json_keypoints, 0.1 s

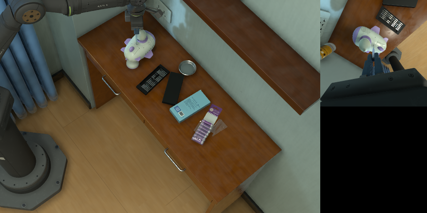R 369 -599 225, 0 0 -100, -98 -19 0, 7. Camera -712 -754 1701, 45 1 -89, 11 -99 4
{"arm": {"points": [368.6, -599.2, 344.6, 382.2, -596.3, 224.7, 355.5, -601.6, 224.6]}}

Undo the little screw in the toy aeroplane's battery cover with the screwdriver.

{"arm": {"points": [368.7, -599.4, 342.5, 376.7, -592.9, 222.5, 360.9, -605.3, 222.5]}}
